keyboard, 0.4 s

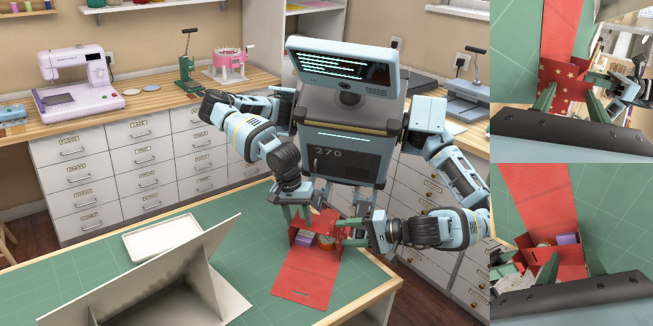R 152 729 887, 25 96 -9, -89 27 38, 46. L 269 733 839, -86 36 36, -33 -93 14, 56. Base. Camera 798, 0 51 86, 100 1 0

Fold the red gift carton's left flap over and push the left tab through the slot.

R> d8 s3 l1 x1 L> d4 f1 s3 l1 x4
